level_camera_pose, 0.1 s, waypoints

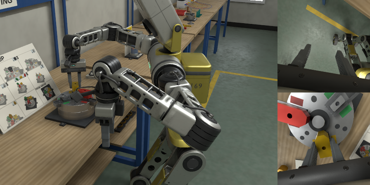R -286 600 1342, 2 100 -1, -99 2 -15, 30. L -77 504 768, 0 100 0, 10 0 100, 62. Base. Camera 725, 1 43 90, 100 -2 0
R429650586502600499401502485030 L481626442500600500510500600062 B500500500

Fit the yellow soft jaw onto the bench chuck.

R428651585500600500401500485000 L481626442501600500510500600062
